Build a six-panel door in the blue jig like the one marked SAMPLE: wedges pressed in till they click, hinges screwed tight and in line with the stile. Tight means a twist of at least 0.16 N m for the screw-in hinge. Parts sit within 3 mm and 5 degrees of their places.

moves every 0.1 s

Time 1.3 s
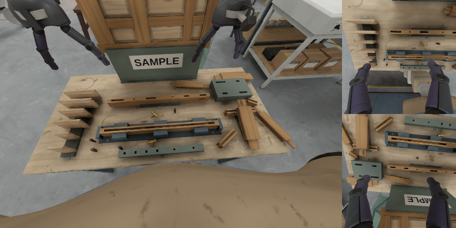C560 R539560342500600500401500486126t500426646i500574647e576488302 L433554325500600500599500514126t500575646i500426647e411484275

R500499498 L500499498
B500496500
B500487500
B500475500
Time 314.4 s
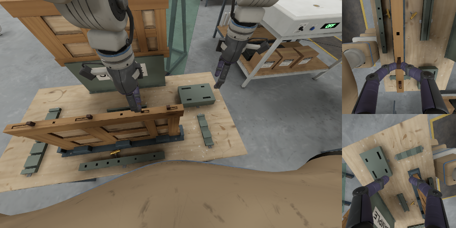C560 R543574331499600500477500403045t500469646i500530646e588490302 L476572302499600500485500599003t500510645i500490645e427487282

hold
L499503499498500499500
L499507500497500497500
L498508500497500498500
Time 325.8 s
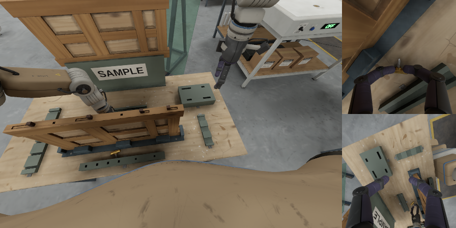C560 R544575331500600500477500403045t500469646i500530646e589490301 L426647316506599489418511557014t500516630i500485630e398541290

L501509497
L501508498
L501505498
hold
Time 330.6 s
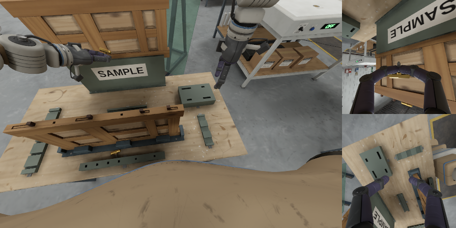C560 R544574331500600500477500403045t500469646i500530646e589490302 L434573362535552578410498543000t500508630i500492631e372525266

B499500501
B494499509
L501499498 B485498523
Lt500486490i500524479 B473496540
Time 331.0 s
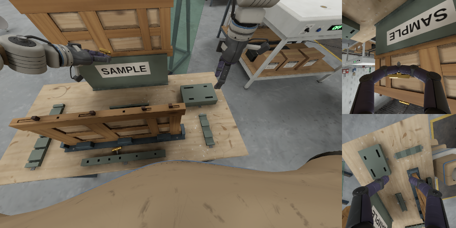C561 R544575330500600499477499403045t500469646i500530646e590490300 L434574362535552578410498543000t500508630i500492631e372525268

B463495555
B457493565
B452492572
B452492573
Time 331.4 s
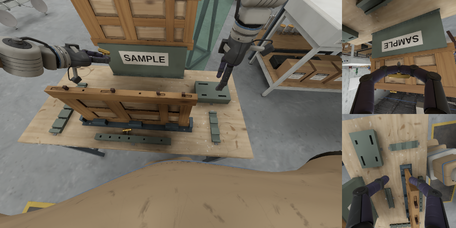C561 R544574326500600500477500403045t500469646i500530646e593489294 L434573357535552578410498543000t500508630i500492631e372525264

B455493567
B461494558
R501501496 B471496544
B482498528
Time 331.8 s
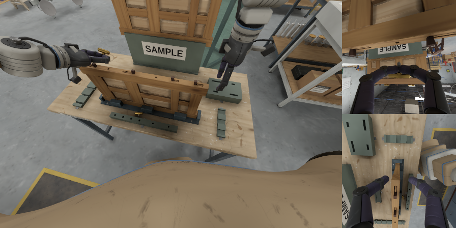C561 R544574327500600500477500403045t500469646i500530646e593489296 L434573358535552578410497543000t500508630i500492631e371525263

hold
hold
hold
hold
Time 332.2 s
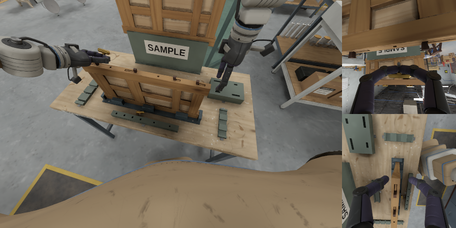C561 R544574326500600500477500403045t500469646i500530646e592489294 L434573357535552578410498543000t500508630i500492631e371525258

hold
hold
L501500498
hold
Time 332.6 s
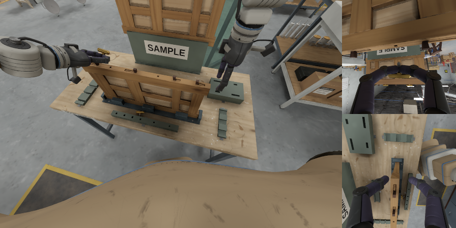C561 R544574326500600500477500403045t500469646i500530646e592489295 L434573357535552578410498543000t500508630i500492631e371525258

hold
hold
L503507497514499494500
R501501497 L504513496526497487500t500486491i500525478
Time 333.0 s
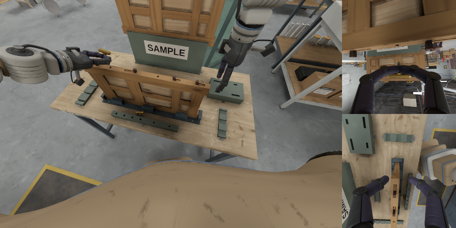C561 R544574326500600500477500403045t500469646i500530646e592489295 L435574357537541583409498542000t500508630i500492631e370528257

L499517494529495486500e500566496
L498514495526496488500e509560503
L499512496521497490500e515548510
L501508497517498492500
